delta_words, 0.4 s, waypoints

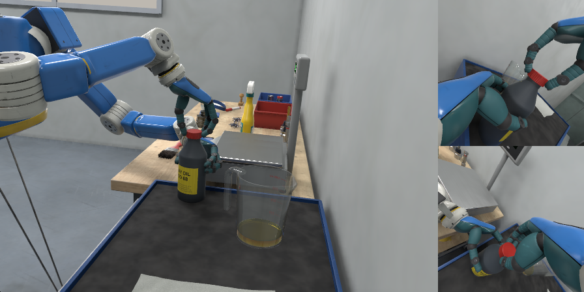R -46 253 914, -1 100 0, 98 1 19, 31, tips 14 23 124, 21 69 125, 5 70 125. L -44 338 913, -33 20 -92, -94 0 34, 64, tips 15 -7 125, 21 -86 125, 4 -88 125. Camera 433, 2 30 95, 100 -6 0

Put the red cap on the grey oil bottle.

R right 2 down 3 cw 48 close 15t504531490i499480494m500490497 L right 1 down 1 tipaway 0 close 15t502466495i499522498m500512499
